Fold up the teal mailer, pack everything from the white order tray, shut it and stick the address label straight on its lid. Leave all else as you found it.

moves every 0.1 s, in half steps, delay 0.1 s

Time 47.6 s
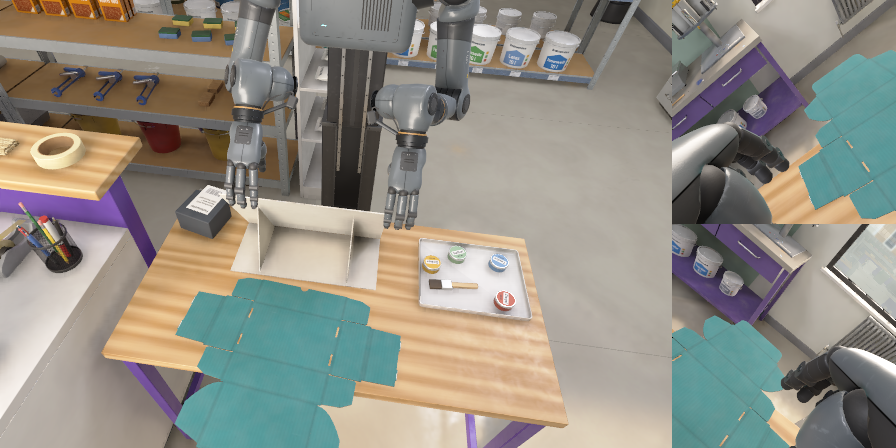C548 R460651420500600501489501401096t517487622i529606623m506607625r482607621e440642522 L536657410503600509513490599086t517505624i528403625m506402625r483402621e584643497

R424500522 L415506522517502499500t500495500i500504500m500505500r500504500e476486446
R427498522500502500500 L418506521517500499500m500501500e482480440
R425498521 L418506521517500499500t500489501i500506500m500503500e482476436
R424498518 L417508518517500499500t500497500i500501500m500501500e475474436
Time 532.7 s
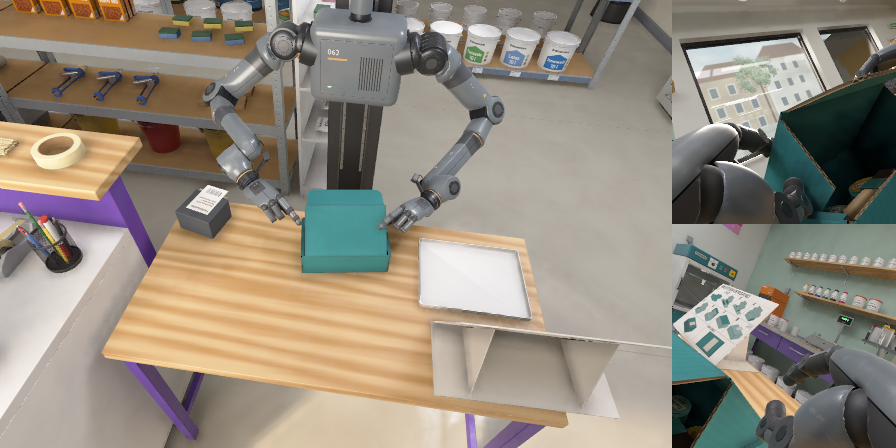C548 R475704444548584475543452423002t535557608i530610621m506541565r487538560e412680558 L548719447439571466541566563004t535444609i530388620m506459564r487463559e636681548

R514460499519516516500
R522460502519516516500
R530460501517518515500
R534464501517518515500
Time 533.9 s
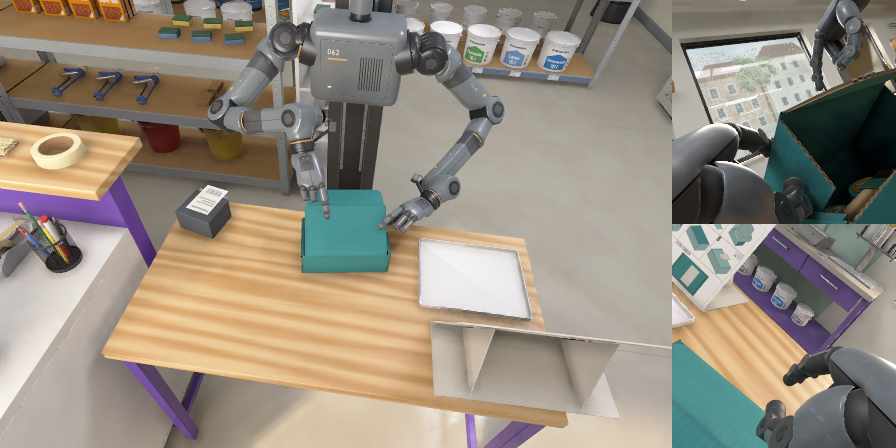C548 R499689448510599502518501402002t535557608i529610621m506541565r487538560e423676526 L548719447439571466541566563004t535444609i530388620m506459564r487463559e636681548

R586502511519516516500
R582500511517514515500
R551500507510508511500
R517500503
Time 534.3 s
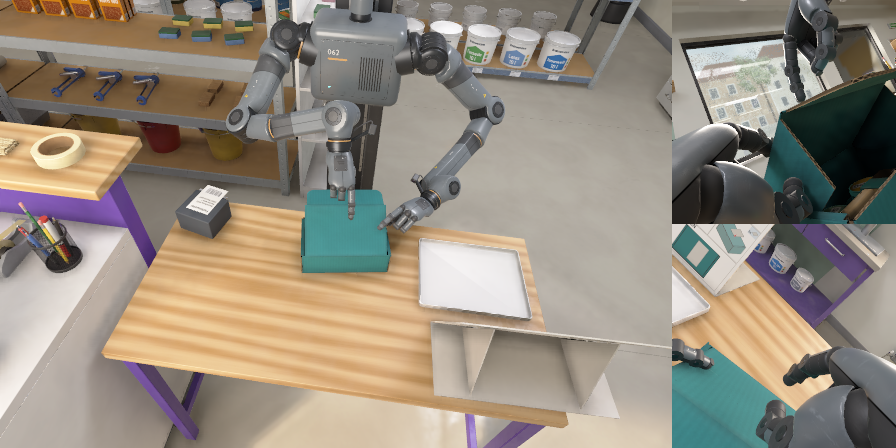C548 R517689450500599514506514401002t535557608i529610621m506541565r487538560e440674511 L548719447439571466541566563004t535444609i530388620m506459564r487463559e636681548

hold
hold
hold
hold
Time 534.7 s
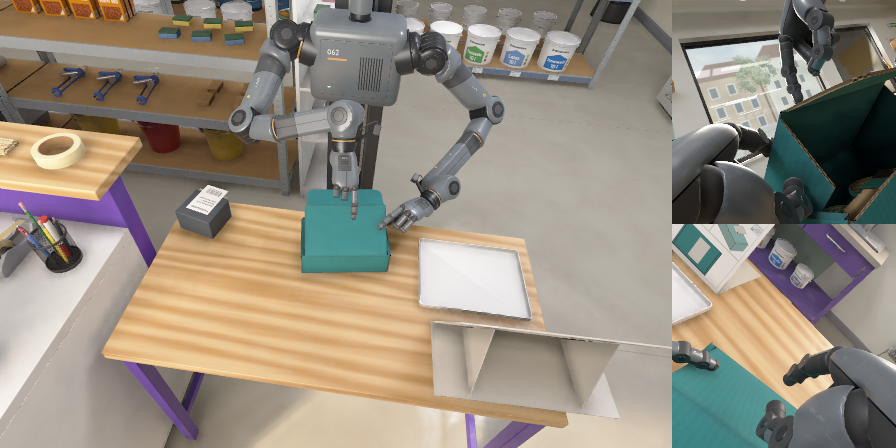C548 R517689451499599515505515401002t535557608i529610621m506541565r487538560e442674509 L548719447439571466541565563004t535444609i530388620m506459564r487463559e636681548

R502498501
hold
hold
hold
Rt500499501
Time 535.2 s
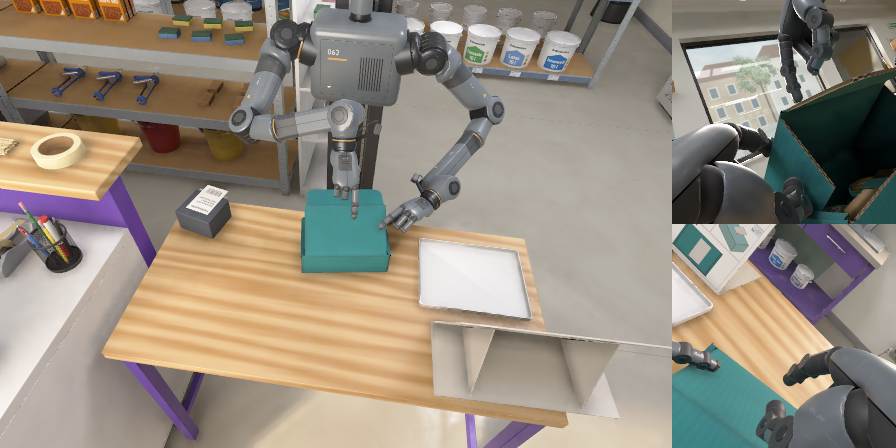C548 R517689451499599515505515401002t535557608i529610621m506541565r487538560e442674509 L548719447439571466541566563004t535444609i530388620m506459564r487463559e636681548

Rt498486510i500499501m500498512r500498505
Rt492466516i500498502m500511540r501499527
Rt488446514i500496502m500542556r499521554
Rt486447506m500565546r496557555
Rt488462499i500498501m500556521r494569533
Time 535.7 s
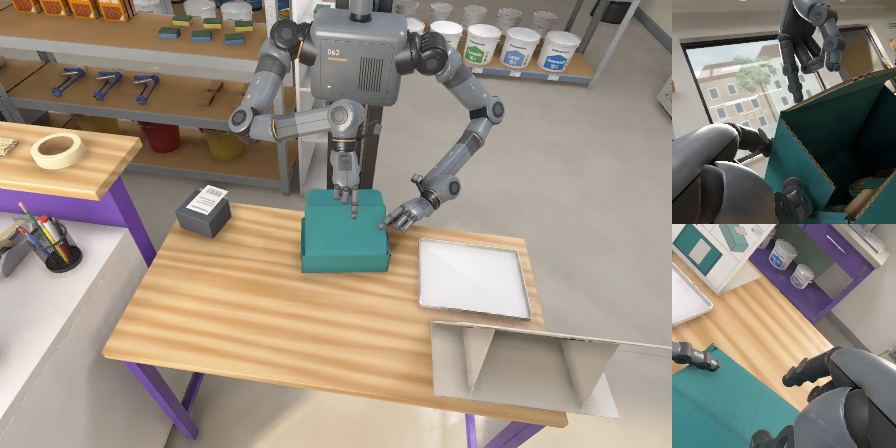C548 R517689451499599515505515401035t529526624i529608622m506549604r488536588e442674509 L548719447439571466541566563004t535444609i530388620m506459564r487463559e636681548

Rr496545509
Rt496492497m500511498r498519499
Rm500504499r499509499
R501510503t500502501m500501500r500502499
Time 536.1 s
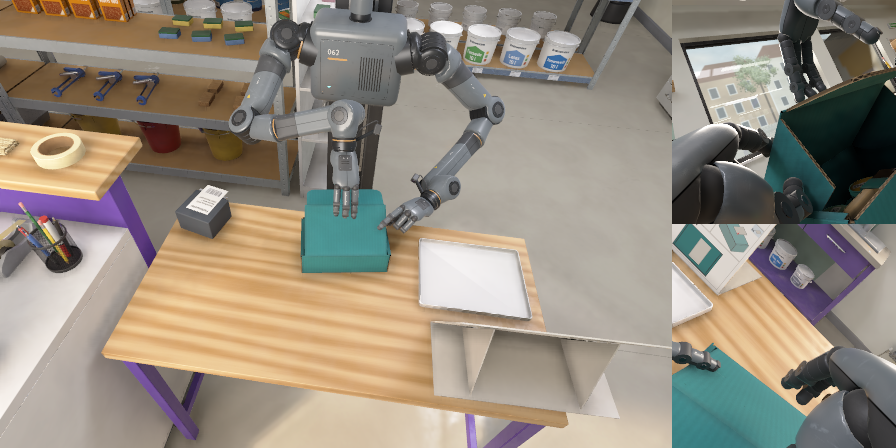C548 R517689451499599515505515401096t517489623i529607623m506605625r483600622e442674509 L548719447439571466541566563004t535444609i530388620m506459564r487463559e636681548

R500526507t500503501i500496501m500496500
R500534507m500496500
R499534502
R498528499
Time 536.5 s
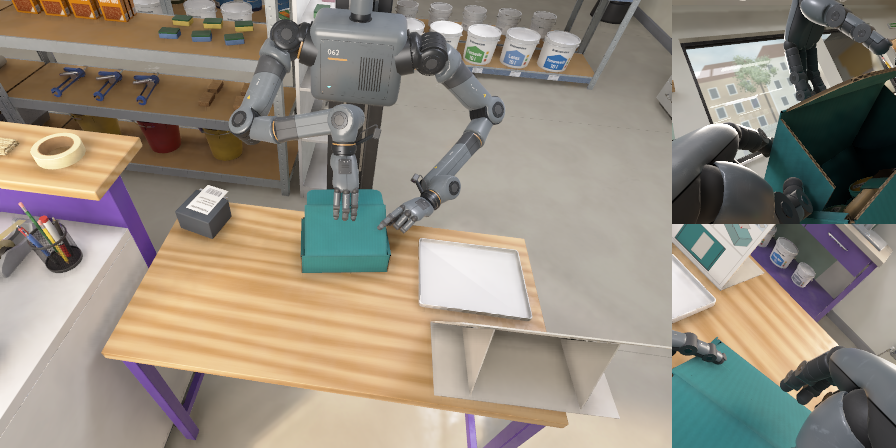C548 R518693452499599515505515401095t517491623i529603624m506603624r482602621e442676511 L548719447439571466541566563004t535444609i530388620m506459564r487463559e636681548

R500520500
R500510500 L505490499506500494500
R500504500 L516470496514500488500
L520460493519500483500
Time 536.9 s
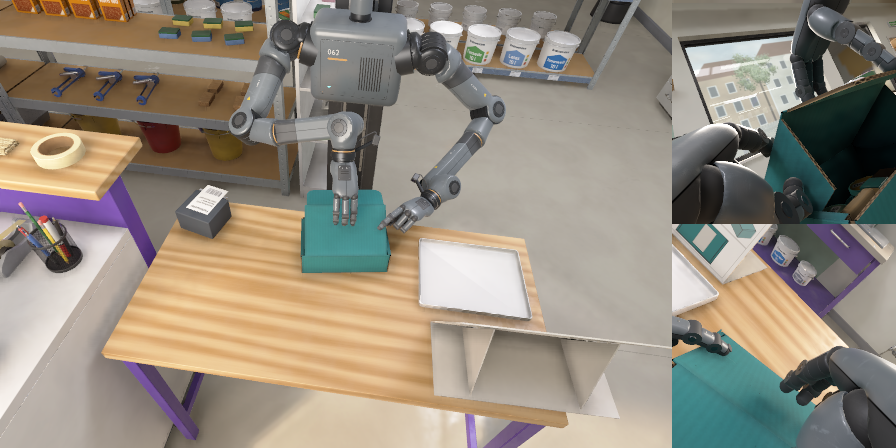C548 R517698452499599515505515401095t517491623i529602624m506603624r482602621e441677512 L548718447440573467542564564004t535445609i530388620m506459564r487463559e637679547

L518462492523502481500
L514468492521504480500
L513472489519508479500
L512478488516510481500
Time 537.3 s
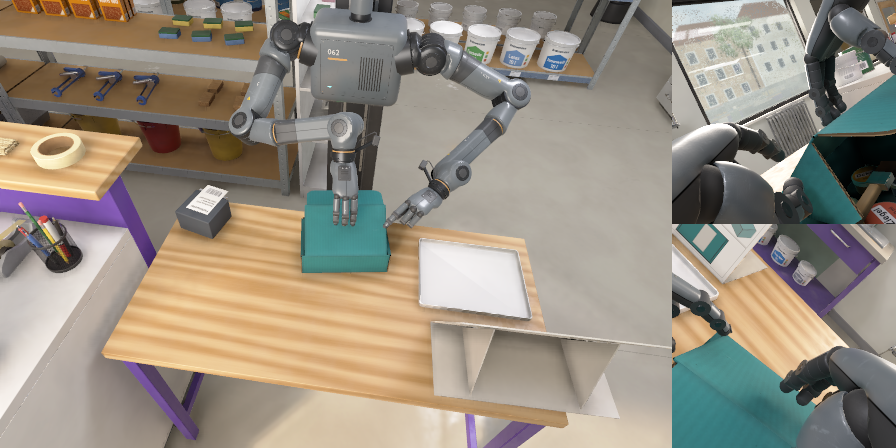C548 R517698452499599515505515401095t517491623i529602624m506603624r482602621e441677512 L553711446451585480551547572003t535444609i529390621m506459564r487463559e646658535

L510482487511506486500
L506488490509504489500
L505488491509506489500
L506488490509506489500
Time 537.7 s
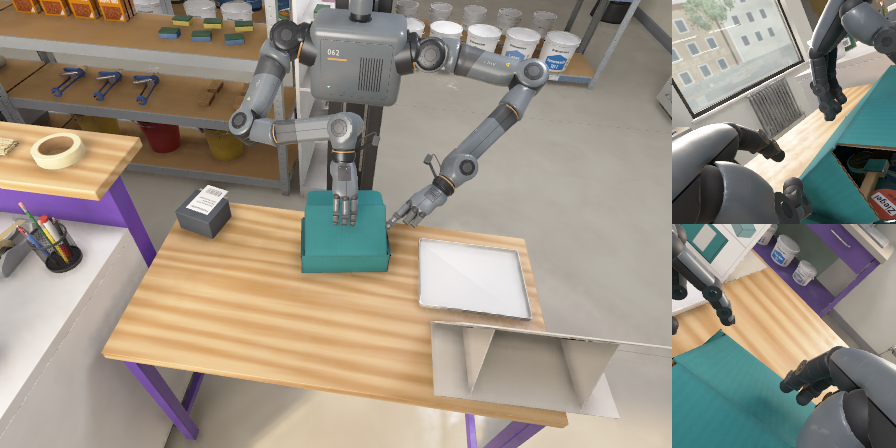C548 R517698451499599515505515401095t517491623i529602624m506603624r482602621e441677512 L555707443460591491559533573003t535444609i529390621m506459564r487463559e646637523

L502492489508504491500
L502494489507504492500
Rt500501499 L501494491508504491500
L501494491508504491500
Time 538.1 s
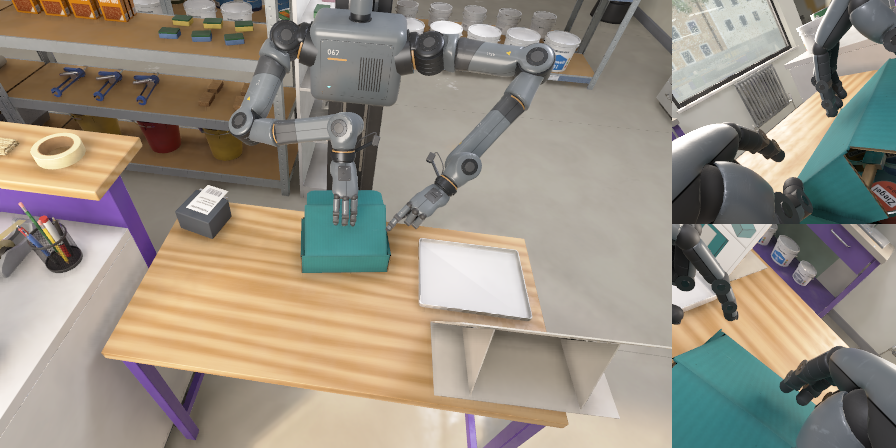C548 R517698451499599515505515401095t517491623i529602624m506603624r482602621e441677512 L556705441466594498564525573003t535444609i529390621m506459564r487463559e642624516

L499496486507508488500
Rt500502500 L498498480509514485500e442430445
Rt500504501 L497496473510518483500e431432440
Rt501505501 L499496467507522483500e432450446
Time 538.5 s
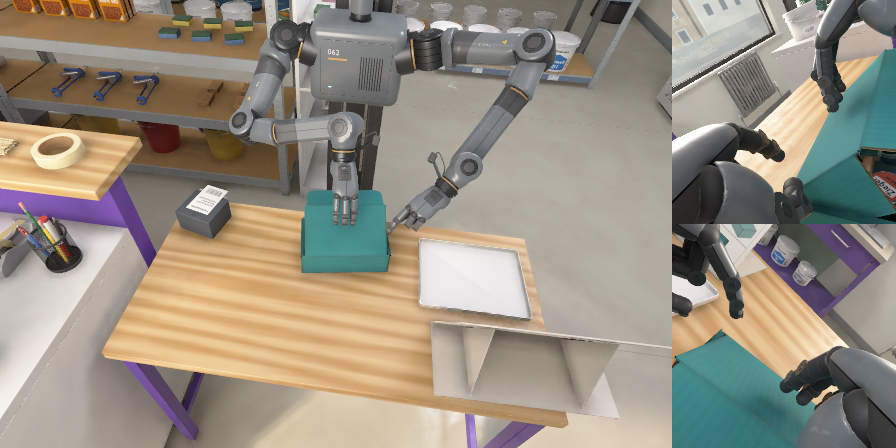C548 R518698452499599515505515401094t517491622i529602624m506603624r482602621e441677512 L557704439474596506570515570003t535444609i529390621m506459564r487463559e633610506

L497498466506524482500e441474451
L493500468507524483500e443488455
L493500465506524485500e444496457
Re496496500 L492498463506526485500e446502459
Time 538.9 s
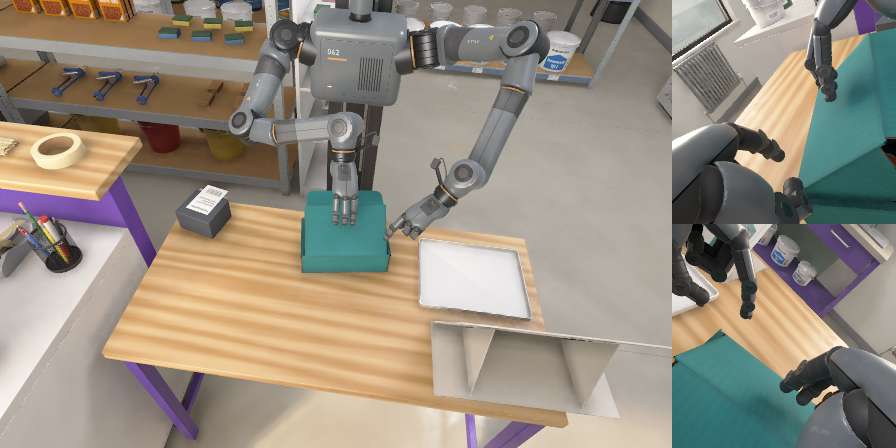C548 R517698452499599515505515401091t517495623i529602624m506603624r482602621e441677512 L556704432489598514582501557003t535444609i529390621m506459564r487463559e620603495

L491500464505526487500e448510462
L493502465503526488500e455518466
L492504467502526489500e463528469
L486506469500526493500e464536470
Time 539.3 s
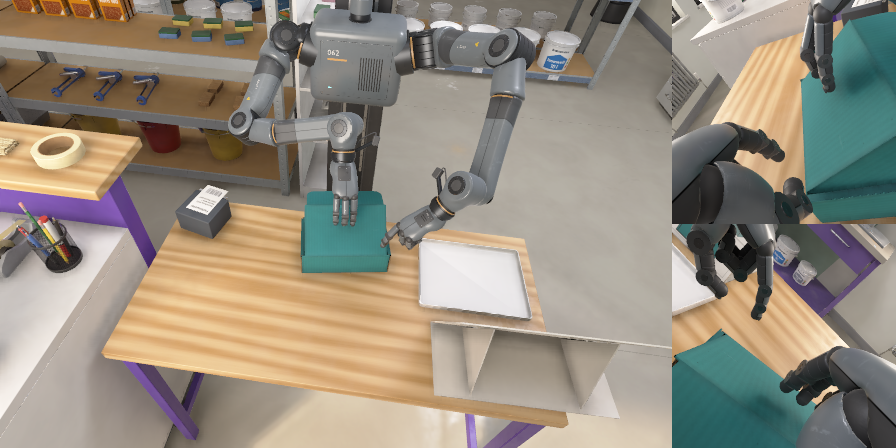C548 R517698452499599515505515401091t518495623i529602624m506603624r482602621e441677512 L555704424502598519591490539003t535444609i529390621m506459564r487463559e608605487

L482516468499528495500e466546471
L479520469499528495500e463552471
L477526472499528495500e461556475
L474532480497528494500e460560477
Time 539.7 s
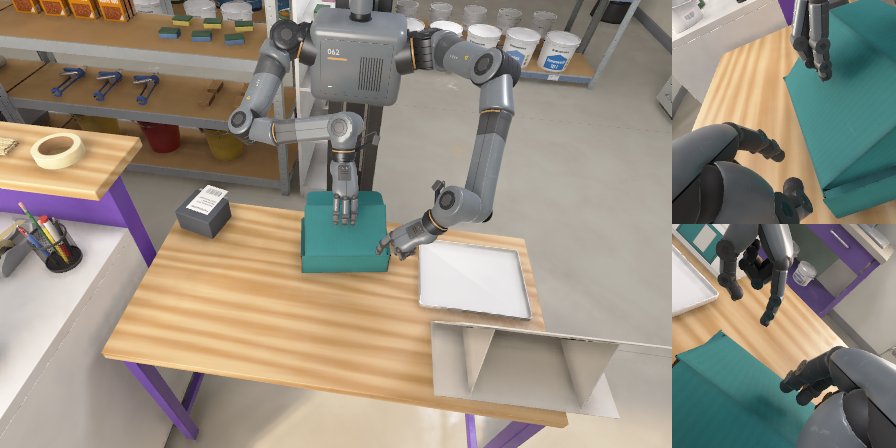C548 R517698451499599515505515401090t518496623i529602624m506603624r482602621e441676512 L552707417511598517597486519003t535444609i529390621m506459564r487463559e600615480

L474542485499526495500e462568482
Re497494501 L477558488499522497500e461580487
L479566499498518499500e470574492
L480566518498512499500e488550500
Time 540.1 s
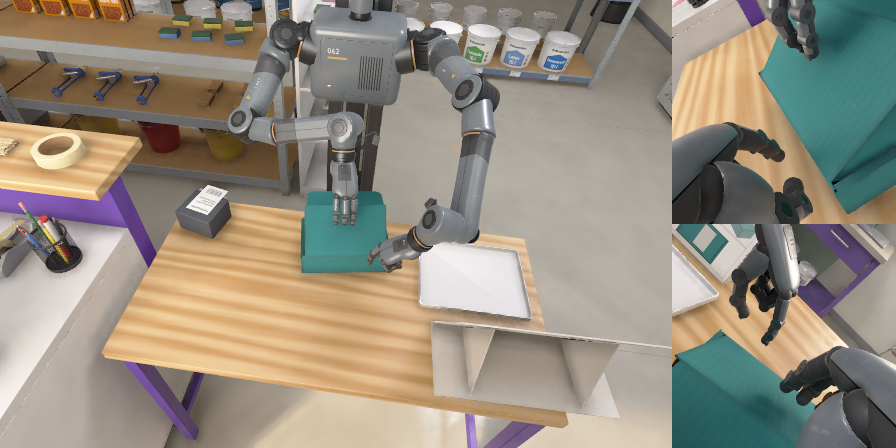C548 R517698452499599515505515401090t518496623i529602624m506603624r482602621e441676512 L547716413517598514598482500003t535444609i529390621m506459564r487463559e592631476

L485548521498506499500
L492520514
L497504505
L498498499499500502500
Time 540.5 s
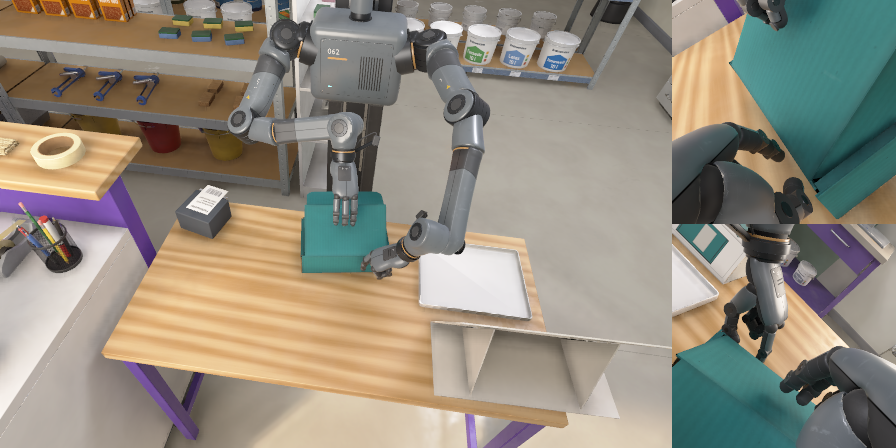C548 R518698452499599515505515401090t518496623i529602624m506603624r482602621e441676512 L544727416519597512598482494003t535444609i529390621m506459564r487463559e590638476

hold
Rt499500500
hold
hold
R499500502 L502498501
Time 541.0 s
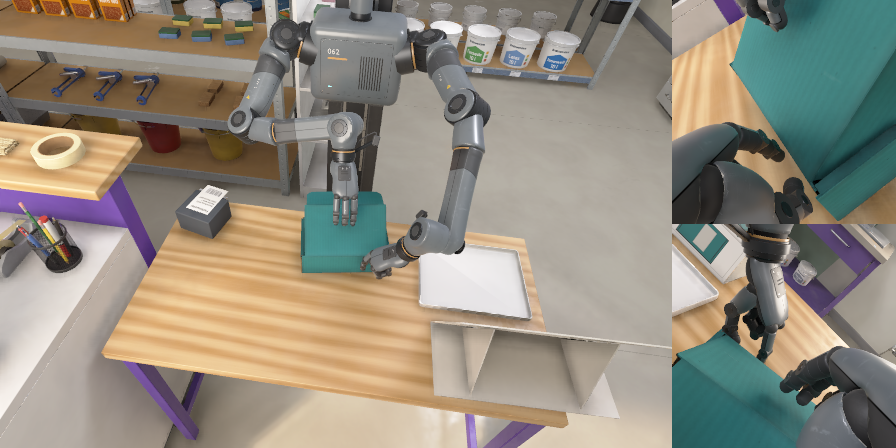C548 R517698452499599515505515401090t517496623i529602624m506603624r482602621e441676512 L544727416518598512598482494003t535444609i529390621m506459564r487463559e590638476

hold
L500498500
hold
Rt500500501
hold
Rt501500500
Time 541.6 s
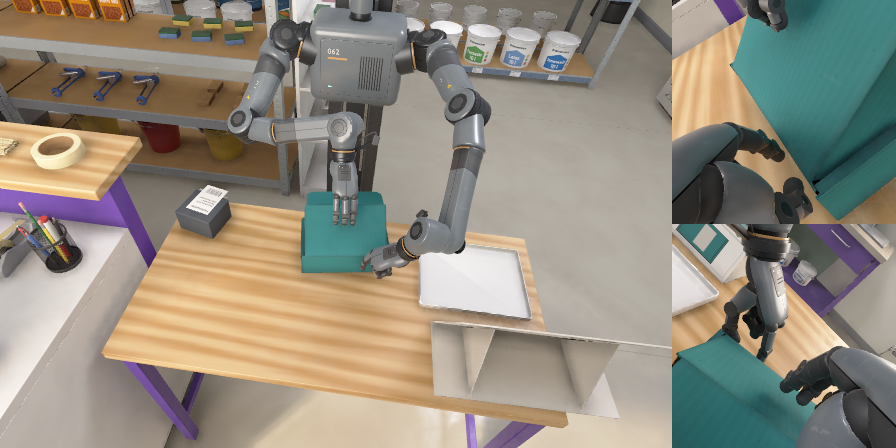C548 R517698452499599515505515401090t517496623i529602624m506603624r482602621e441676512 L544726416518598512598482494003t535444609i529390621m506459564r487463559e590637476

hold
R500502500
R500510500498500499500
R500518500496500500500
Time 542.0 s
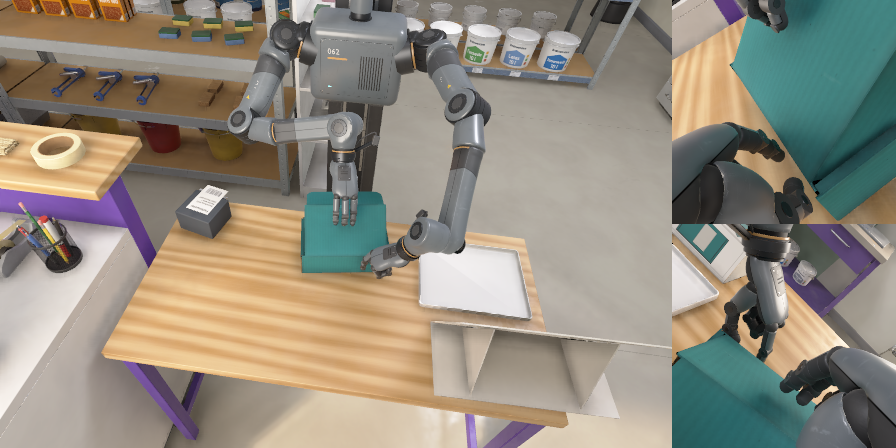C548 R517698452499599515505515401090t517495623i529602624m506603624r482602621e440676512 L544726416518598512598482494003t535444609i529390621m506459564r487463559e590637476

R499518497491500499500
R499516495489500498500
R499516490488500500500
R500516488487500499500 L500500500
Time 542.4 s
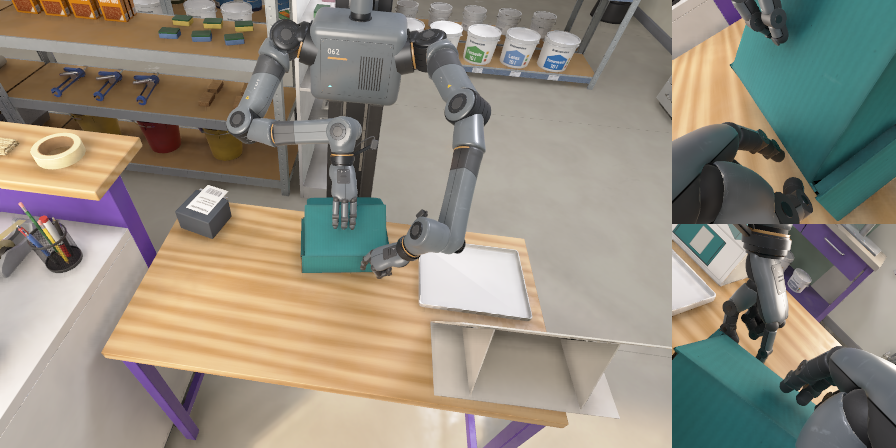C548 R517702451500600509505509401091t518495623i529602624m506603624r482602621e439677514 L544726416518598512598482494003t535444609i529390621m506459564r487463559e590637476

R501516487487500499500
R500514484487500499500
R500514484487500499500
R500514484488500500500
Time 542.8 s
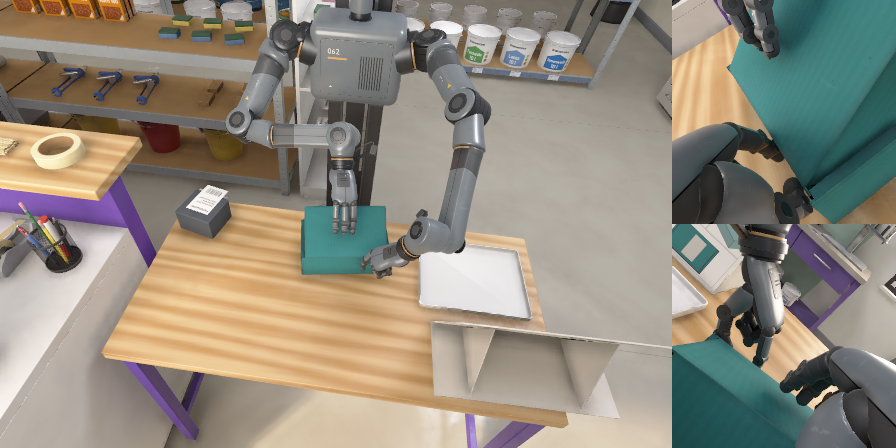C548 R517705448500600499506499400092t517494623i529602624m506603624r482602621e438679516 L544726416518598511598482494003t535444609i529391621m506459564r487463559e590637476

R500512484490502501500
R500510488491502499500
R500506493494500499500
hold
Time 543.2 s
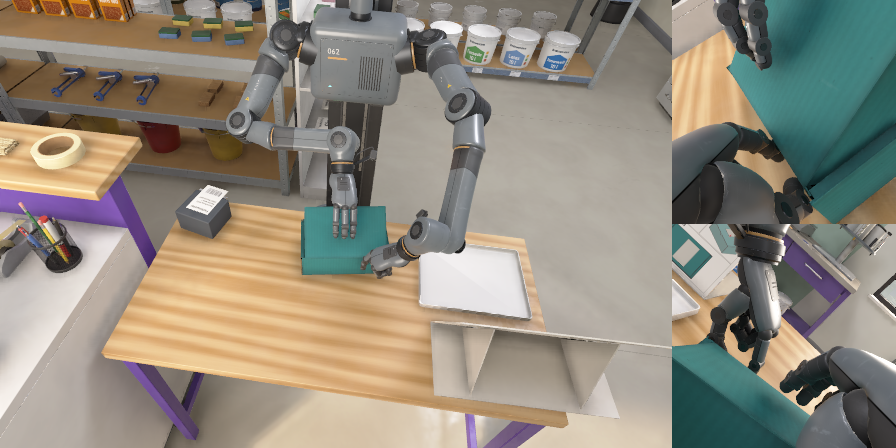C548 R518707445500600493505493400092t517494623i529602624m506603624r482602621e438679517 L544726416518598511598482494003t535444609i529391621m506459564r487463559e590637476

hold
Rt500502500
hold
Rt500503500
Rt500502500
hold
Rt500502501
hold
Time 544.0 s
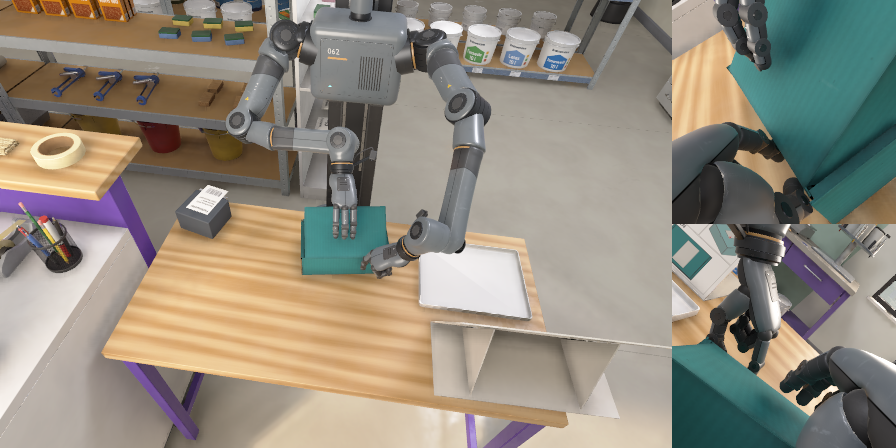C548 R517707445500600492505492400092t517494622i529602624m506603624r482602621e438680517 L544726416518598512598482494003t535444609i529391621m506459564r487463559e590637476

hold
Rt500504501
hold
hold
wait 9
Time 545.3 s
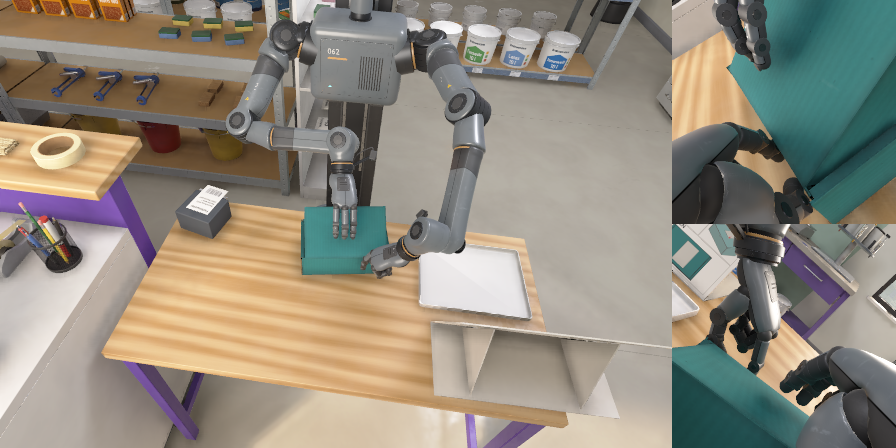C548 R518707445500600493505493400093t517492623i529602624m506603624r482602621e438679517 L544726416518598512598482494003t535444609i529391621m506459564r487463559e590637476

R497502494497498501500
R495504488
R497508489497498501500
R500510493
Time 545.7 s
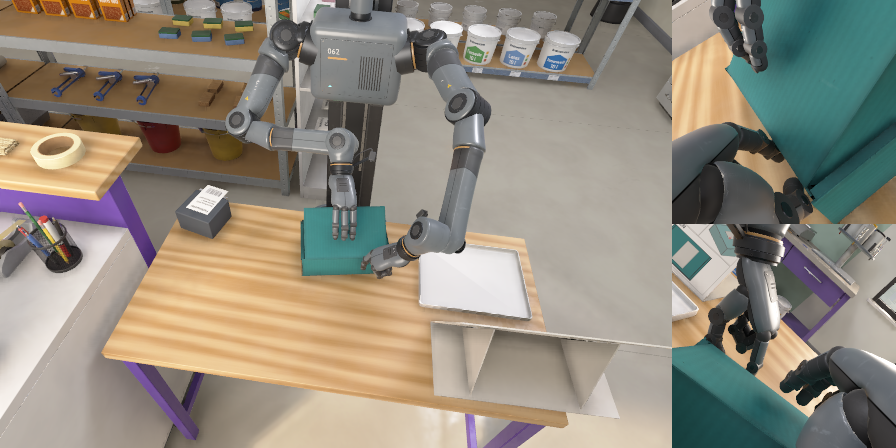C548 R517707444500600492506492401093t517493623i529602624m506603624r482602621e437679517 L544726416518598512598482494003t535444609i529391621m506459564r487463559e590637476

R498514496497500498500
R498514499
R500510500497500501500
hold
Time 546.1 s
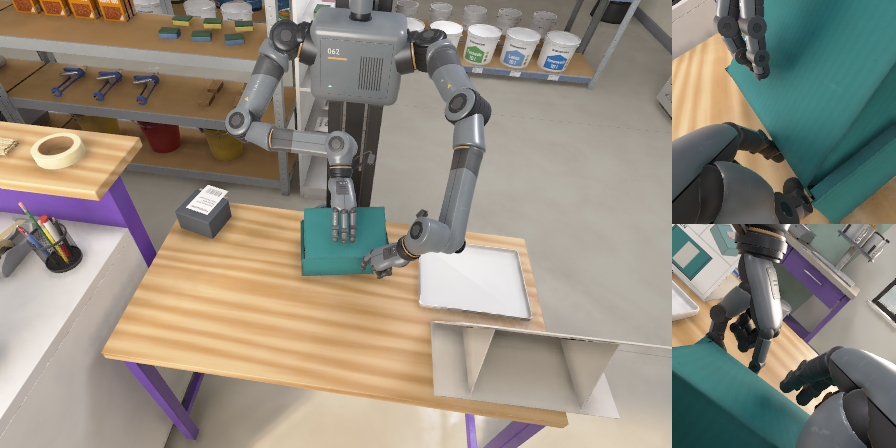C548 R517709443501600490507490401093t517493623i529602624m506603624r482602621e437680518 L544726416518598512598482494003t535444609i529391621m506459564r487463559e590637476

hold
hold
R498506499496500500500
R497510501494500499500
R498510503493500500500
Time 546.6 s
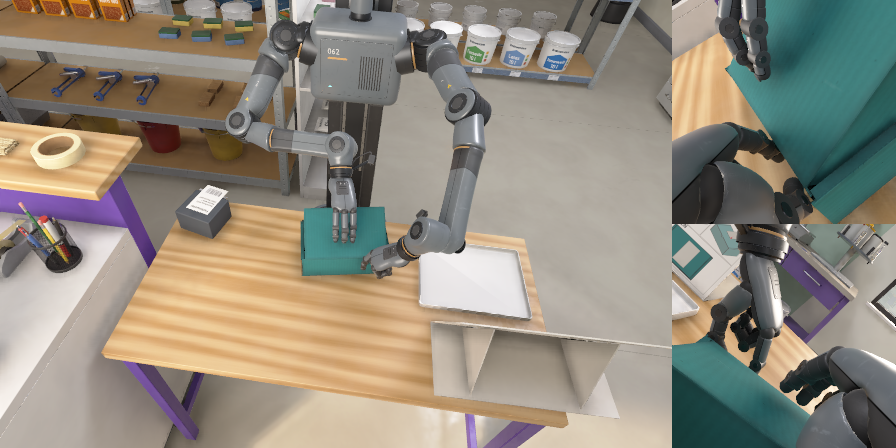C548 R517710443500599489507489401093t517493623i529602624m506603624r482602621e437680518 L544726416518598512598482494003t535444609i529391621m506459564r487463559e590637476

R498510503491500499500
R498510503491500499500
R498510503493500500500
R499506502
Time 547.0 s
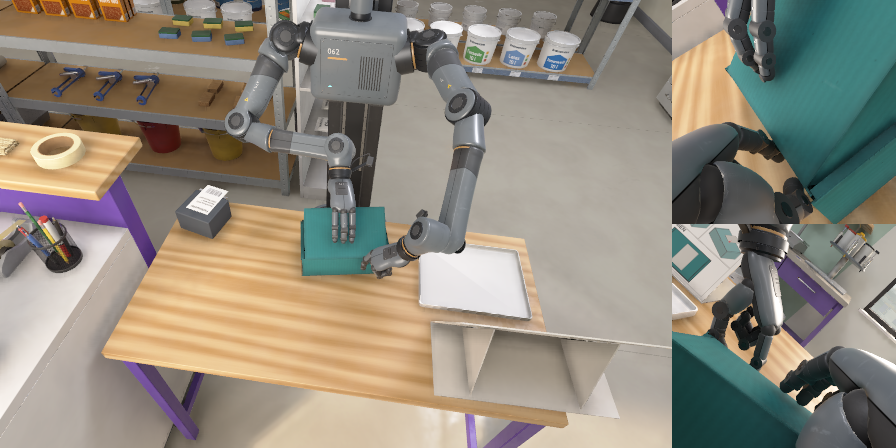C548 R517712444501599484507484402093t517493623i529602624m506603624r482602621e436682521 L544726416518598512598482494003t535444609i529391621m506459564r487463559e590637476

R500504500498500499500
hold
hold
R499502497504500500500
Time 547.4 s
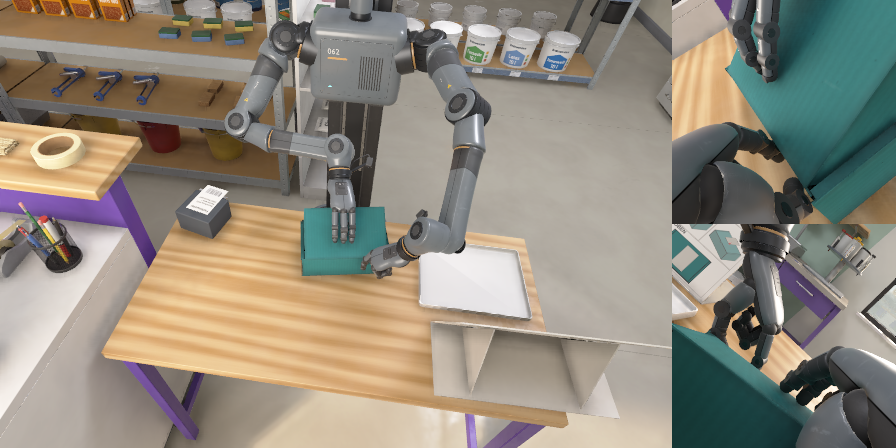C548 R517712445501598482507482402093t517493623i529603624m506603624r482602621e435682522 L544726416518598512598482494003t535444609i529391621m506459564r487463559e590637476

R500502496509500501500
R499504495512500500500
R500506496513500501500i500499501
R499508497513500501500m500499501
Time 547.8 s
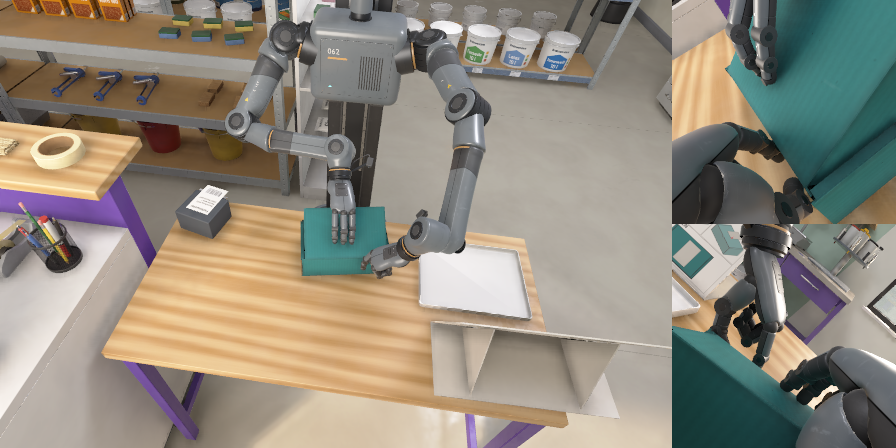C548 R517712444501599487507487401094t517493623i529604624m506604624r482602621e436682520 L544726416518598512598482494003t535444609i529391621m506459564r487463559e590637476

R500510500513500501500i500497501m500498501
R499510502511500502500i500496501
R499512502m500496501
Ri499495502
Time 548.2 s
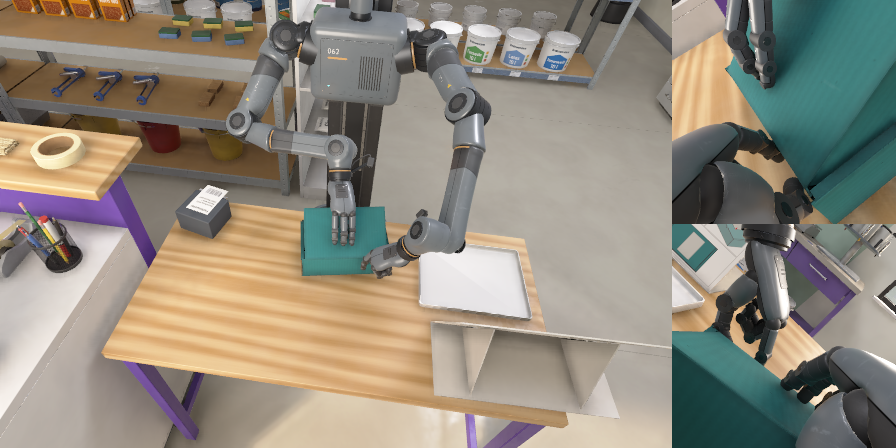C548 R517712444500600493507493400095t517493623i529605624m506605624r482603621e437681519 L544726416518598511598482494003t535444609i529391621m506459564r487463559e590637476

Ri499494502
Rm500495501 L501494498
Ri499493502m500495502 L504464486502498501500
L505434475501494503500
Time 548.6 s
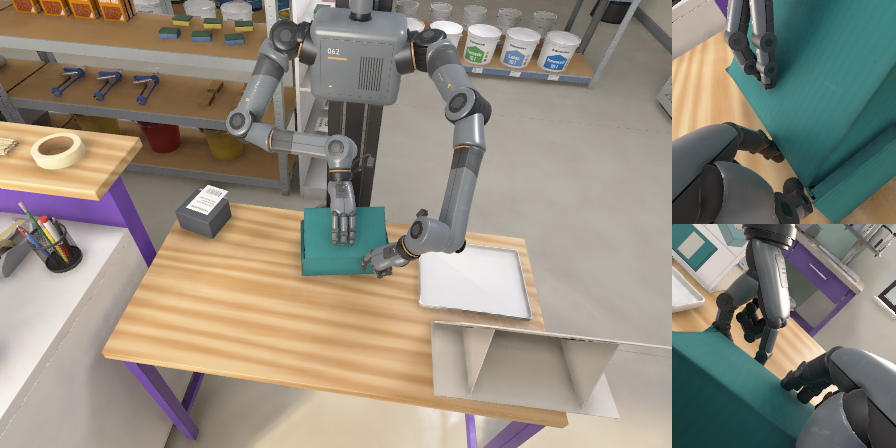C548 R517712444500600493507493400095t517493623i529604624m506604624r482603621e437681519 L544725416518598512598482494003t535444609i529391621m506459564r487463559e590637476

Ri499493502m500494501 L510426487502490504500
Ri499493502m500494501 L515432509504488505500
Ri499492502 L519438530504486505500
L520442549506484506500
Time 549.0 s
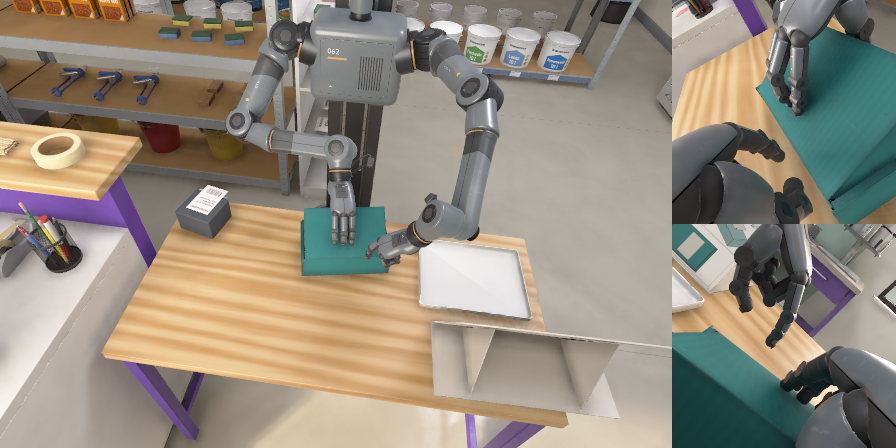C548 R517712444500600493507493401094t517493623i529604624m506604624r482602621e437681519 L547709415514598515599485502003t535444609i529391621m506459564r487463559e596628477

Rm500494501 L513446561508484507500
L504452568508484507500
Ri499492503m500493502 L498466571508484507500
L497482572508482507500e546464541
